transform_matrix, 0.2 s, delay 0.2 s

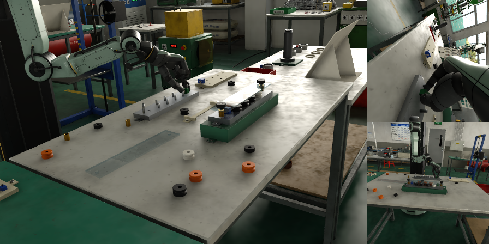R 452 370 40, 53 9 -84, -2 100 10, 1, tips 20 41 148, 22 68 150, 8 54 76, -14 52 67. Base. Camera 1359 -638 435, -63 69 -37, 75 65 -6
matrix: -0.846 -0.021 0.532 0.452 0.033 0.995 0.092 0.370 -0.532 0.096 -0.841 0.040; gripper: 0.001; thumb: 0.020 0.041 0.148; index: 0.022 0.068 0.150; middle: 0.008 0.054 0.076; ring: -0.014 0.052 0.067
base: 0.000 0.000 0.000

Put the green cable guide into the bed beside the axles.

matrix: -0.847 -0.021 0.532 0.452 0.033 0.995 0.092 0.369 -0.531 0.096 -0.842 0.035; gripper: 0.000; thumb: 0.024 0.059 0.142; index: 0.025 0.051 0.143
